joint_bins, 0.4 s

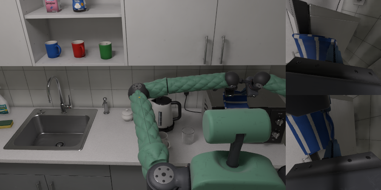R joints 107 60 -87 120 74 -72 -30, 771 -253 1262, 66 16 -73, 74 1 67, 4. L joints 103 18 -83 106 63 -86 -5, 770 -155 1264, 67 -15 -73, 74 0 68, 3. Torso joints 680. Camera -633 254 2027, 87 7 -49, 6 -100 -3

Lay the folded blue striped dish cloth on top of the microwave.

118 114 125 100 118 141 118 0 121 125 122 101 118 146 110 0 128
